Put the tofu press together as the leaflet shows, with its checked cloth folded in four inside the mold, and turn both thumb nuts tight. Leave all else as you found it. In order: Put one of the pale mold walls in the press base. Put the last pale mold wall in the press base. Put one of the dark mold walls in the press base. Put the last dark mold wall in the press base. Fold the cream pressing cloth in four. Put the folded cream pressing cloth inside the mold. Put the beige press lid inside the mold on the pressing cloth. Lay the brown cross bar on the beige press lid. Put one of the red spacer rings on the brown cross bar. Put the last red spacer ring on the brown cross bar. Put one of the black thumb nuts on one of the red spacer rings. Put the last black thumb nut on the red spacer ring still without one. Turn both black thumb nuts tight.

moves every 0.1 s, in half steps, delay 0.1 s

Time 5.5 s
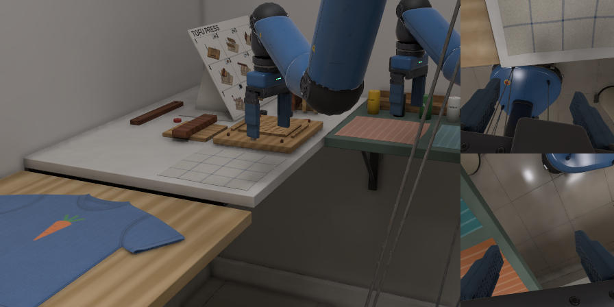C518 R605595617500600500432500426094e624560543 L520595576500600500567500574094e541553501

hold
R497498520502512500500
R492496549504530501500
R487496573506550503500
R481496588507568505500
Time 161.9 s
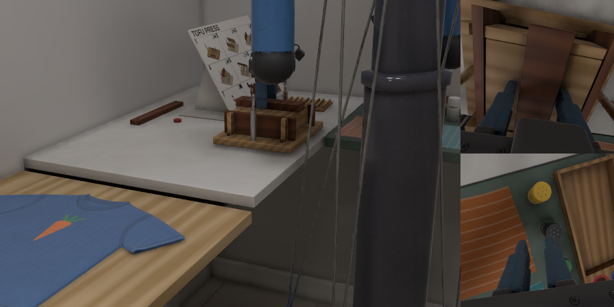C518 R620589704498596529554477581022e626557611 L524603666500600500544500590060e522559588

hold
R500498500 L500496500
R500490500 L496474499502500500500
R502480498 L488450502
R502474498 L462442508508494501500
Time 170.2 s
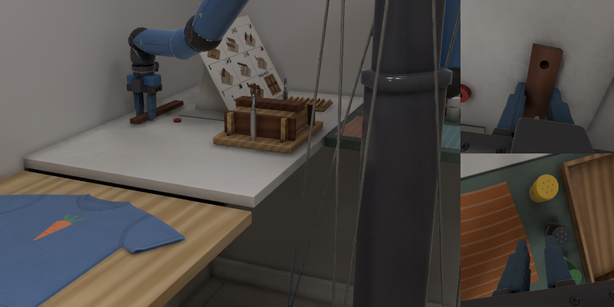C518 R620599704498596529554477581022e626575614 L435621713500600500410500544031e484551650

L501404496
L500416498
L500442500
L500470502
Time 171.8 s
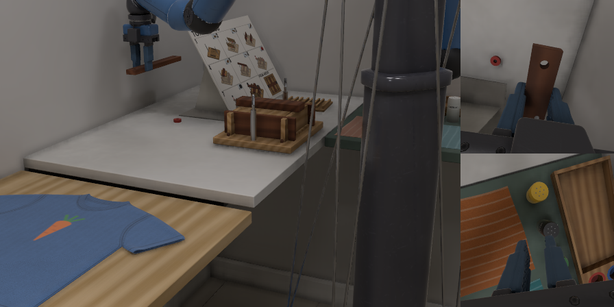C518 R620585704498596529554477581022e626564615 L435585713500600500410500544031e484540650

R500460500e500460500 L500460500e500460500
R500460500e500460500 L500460500e498460500
R500460500e500460500 L500458500e498458500
R500460498e500460500 L500458500e500458500
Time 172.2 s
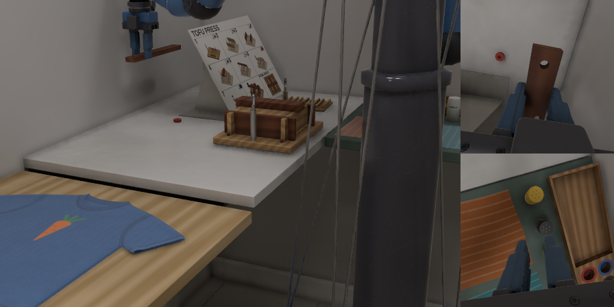C518 R620576704498596529554477581022e626555615 L435576713500600500410500544031e484531651

R500462498e500460500 L500460498e500460500
R500466500e500460498 L500466498e500460498
R500476500e501462494 L500476500e500464498
Re501478496
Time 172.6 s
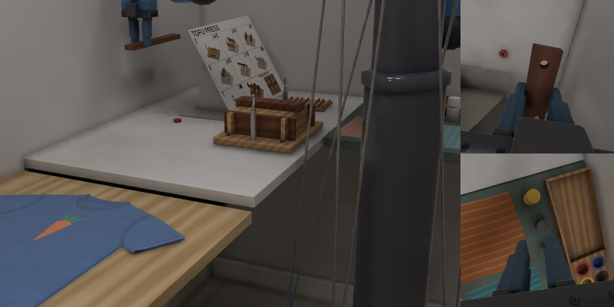C518 R620568704498596529554477581022e626546615 L435568713500600500410500544031e484522650

hold
R500498500
L500496500
hold
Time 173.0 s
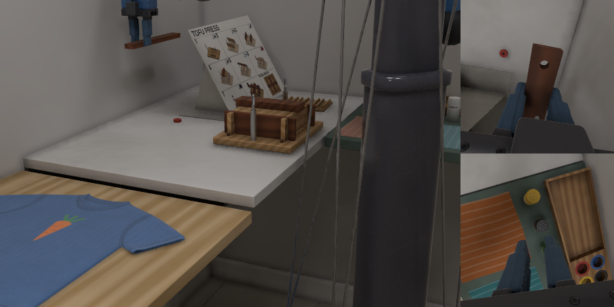C518 R620568704498596529554477581022e626544614 L435568713500600500410500544031e484520650

L502494500
L510470502506502503500
L522444503511506508500
L547436507515518510500
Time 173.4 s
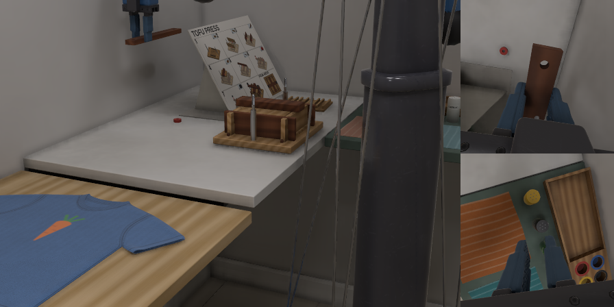C518 R620568704498596529554477581022e626544614 L436563713498600503411497545031e484521650

L573438509514536514500
L592456508514554516500
L600474505510568516500
L597490499506576517500
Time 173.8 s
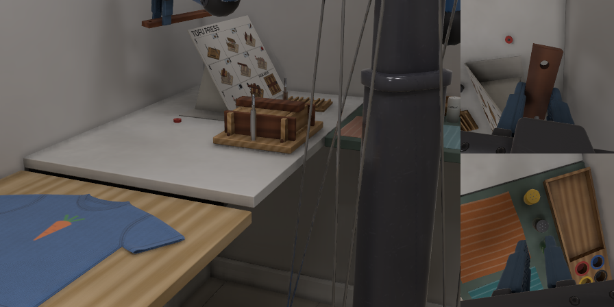C518 R620568704498596529554477581022e626544614 L453552715490598516431481570031e494529645

L590498495504576517500
L586506493502576516500
L582510490499578518500
L579512488497578518500
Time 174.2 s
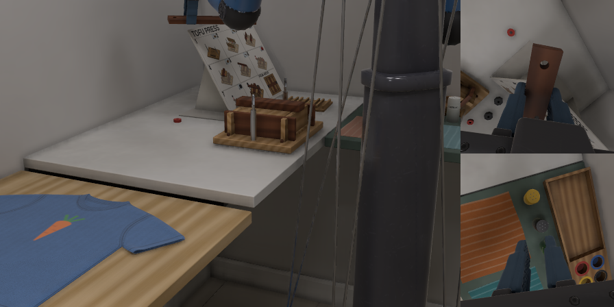C518 R620568704498596529554477581022e626544614 L473552714488596525485473595031e506536637

L577514485496576516500
L576516481496576516500
L574516477493576517500
L571520472494576515500
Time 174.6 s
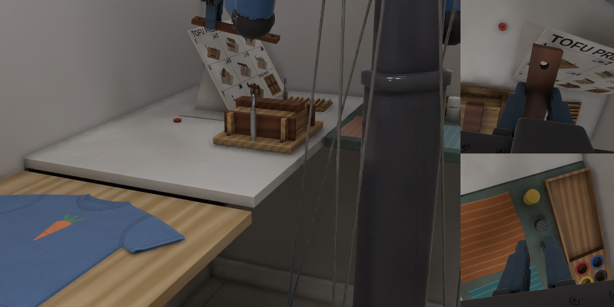C518 R620568704498596529554477581022e626544614 L490555710491595529544478587031e513541629

L571524470492576515500
L572526466490576515500
L572528462488576512500
L571530458488576512500
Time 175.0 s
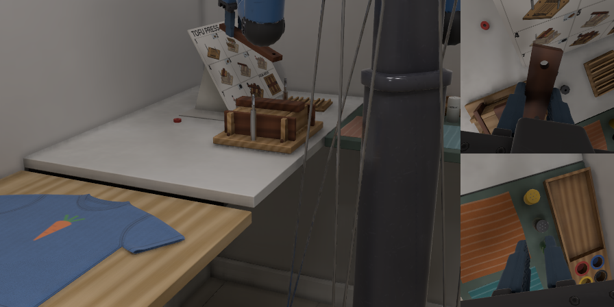C518 R620568704498596529554477581022e626544614 L506560703496596526587491548031e519544620

L570532454486576510500
L573538448484576510500
L575546445483574507500
L574558438479570505500
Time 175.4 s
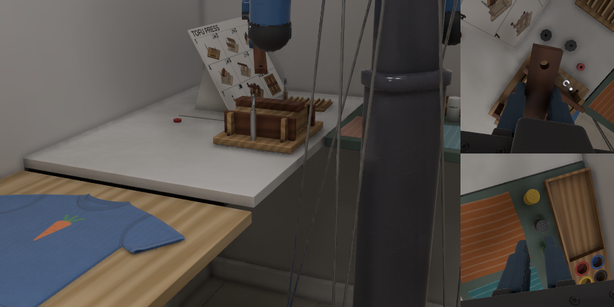C518 R620568704498596529554477581022e626544614 L522569692500599517600502492031e522545611

L568566439477560505500
L545562458482536501500
L519554479490512500500
L505534493496502499500
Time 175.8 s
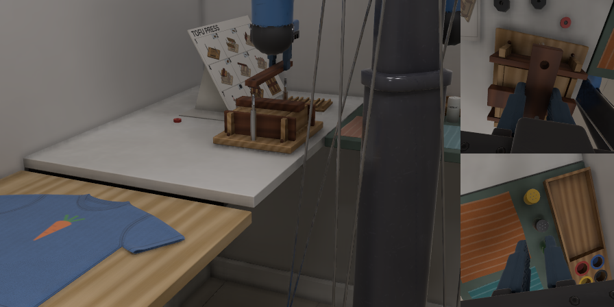C518 R620568704498596529554477581022e626544614 L534582681501600502590500456031e523546604

L500516498498500500500
L500506500
L500502500
hold
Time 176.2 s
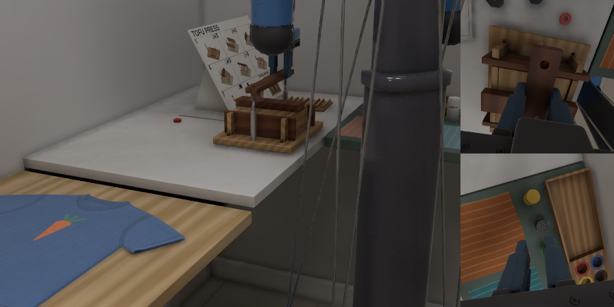C518 R620568704498596529554477581022e626544614 L534586681501600501590500456031e523546603

hold
L496502497
L495506495498500502500
L496512497
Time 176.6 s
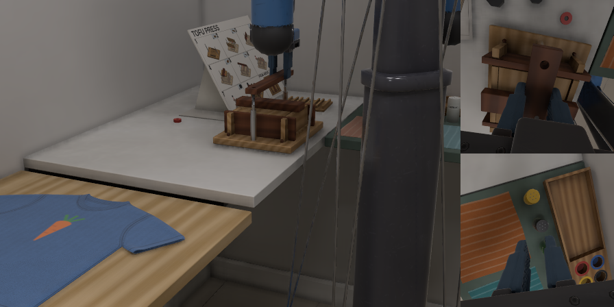C518 R620568704498596529554477581022e626544614 L534587680500600501590500456031e523546602

L498514500
L500510498
hold
hold
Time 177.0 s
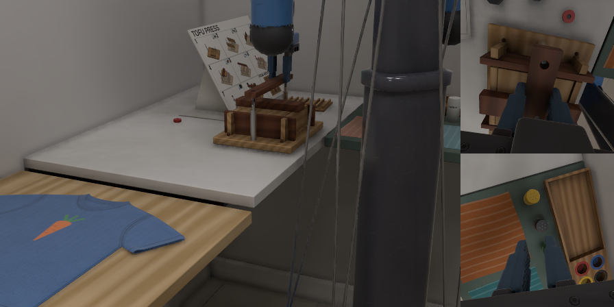C518 R620568704498596529554477581022e626544614 L534590680500600500590500456031e523546602

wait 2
L498510500
L498522500
L500526500
L500526498
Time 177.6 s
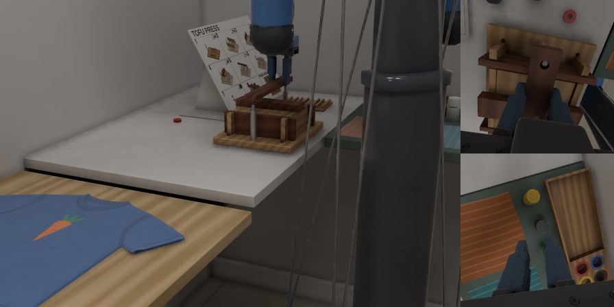C518 R620568704498596529554477581022e626544614 L533592680500600500590500456031e523546602

L498524498
L498522498
L498524498
hold
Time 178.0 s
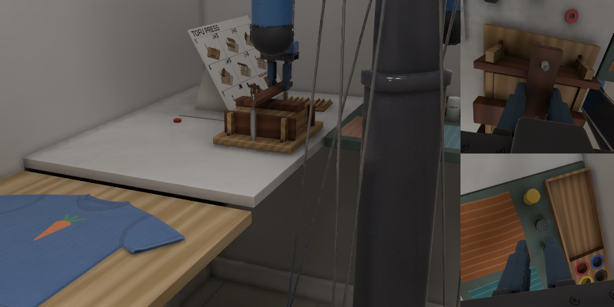C518 R620568704498596529554476581022e626543614 L533595680500600501590501456031e523546601

hold
L498500498
L498478498
L498456498
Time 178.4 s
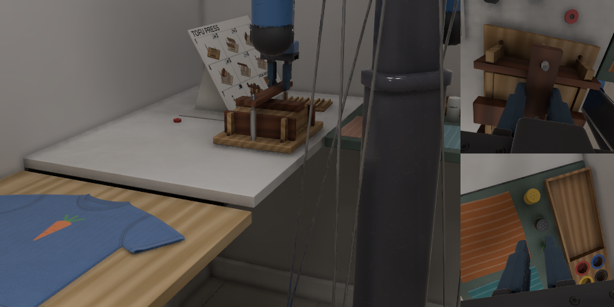C518 R620568704498596529554477581022e626544614 L533595680500600501590500456031e523546601

L500450498
L500468498
hold
hold
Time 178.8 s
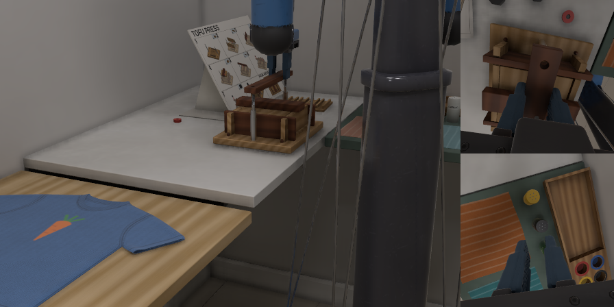C518 R620568704498596529554476581022e626544614 L533587680500600500590500456031e523546602

hold
hold
hold
L500500500
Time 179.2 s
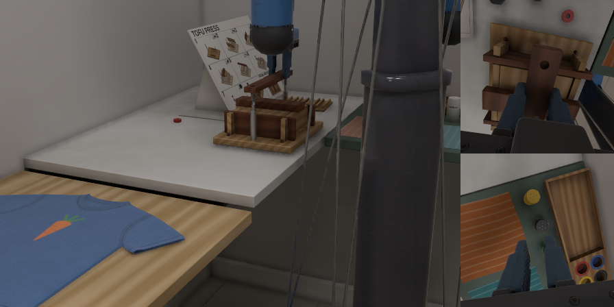C518 R620568704498596529554477581022e626544614 L533587680500600500590500456031e523546602

L502504502500498500500
L502510502
L500516502
L500512500
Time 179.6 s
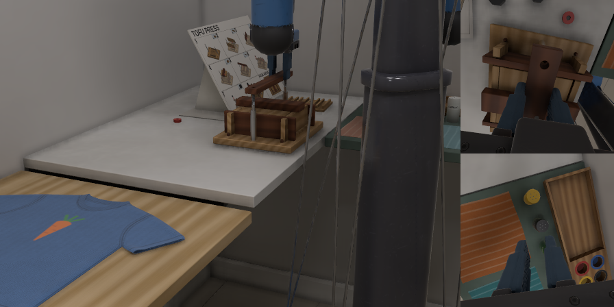C518 R620568704498596529554477581022e626544614 L534588680500600500590500457031e523546603

hold
hold
hold
L500512500
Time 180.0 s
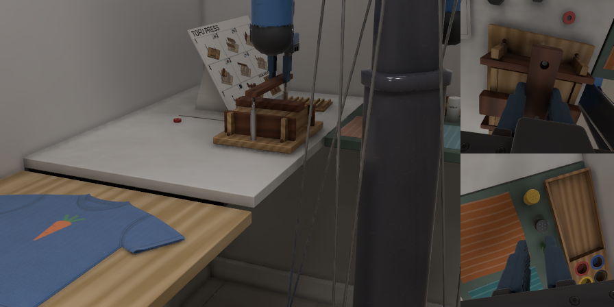C518 R620568704498596529554477581022e626544614 L534589680500600500590500457031e523546602

L500524500
L500528498
L500526500
L500524500
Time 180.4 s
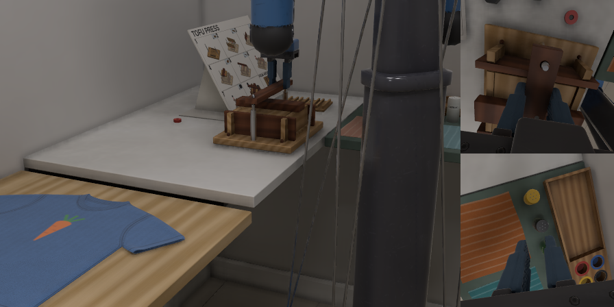C518 R620568704498596529554477581022e626544614 L534595680500600500590500457031e523546602

L500520498
hold
L502502500
hold
